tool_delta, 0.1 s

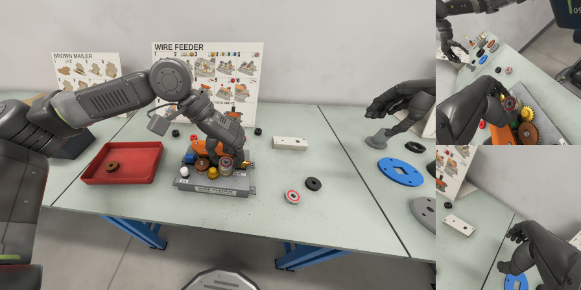R 405 240 304, -14 99 3, 10 -2 100, 58, tips 15 11 124, 21 83 126, 4 83 125, -12 84 122, -27 85 109. L 12 305 236, 0 100 0, -97 0 25, 20, tips 15 -23 124, 15 -71 125, 7 -45 63, -10 -43 56, -22 -41 51. Base. Head 8 35. Camera 394, -2 72 70, 100 3 0

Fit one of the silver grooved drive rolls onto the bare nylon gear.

R500500500500500500499t500500500i500500500m500500500r500500500l500501500 L500498501500500500485t501486497i502513497m500501500r500500500l500500500 B500500500
